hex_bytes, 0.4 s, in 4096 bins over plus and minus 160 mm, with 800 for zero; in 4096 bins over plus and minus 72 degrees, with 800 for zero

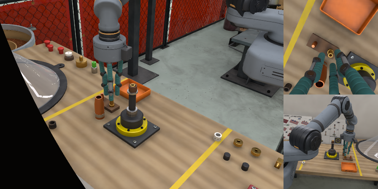R -83 493 758, 1 100 -1, 85 -1 53, 28. Base. Camera 558, 2 55 84, 100 -4 0

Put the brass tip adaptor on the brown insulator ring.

8067F2960804808800C76800800800
